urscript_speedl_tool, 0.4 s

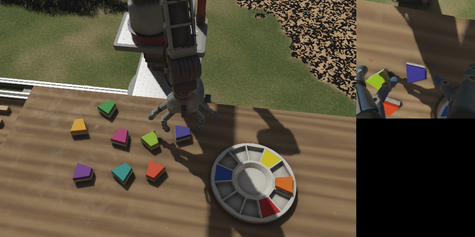R 15 825 567, 0 100 0, 100 0 5, 126, tips 18 -98 131, 18 104 128, -18 47 147, -18 -48 147. Camera 1716, 0 82 58, 100 0 0

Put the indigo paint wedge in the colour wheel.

speedl(in_tool([0.005, 0.000, 0.000, 0.00, 0.00, 0.00]), a=5)
rq_move(0)
set_thumb([0.000, 0.000, 0.000])
set_index([0.000, 0.000, 0.000])
set_middle([0.000, 0.000, 0.000])
set_ring([0.000, 0.000, 0.000])
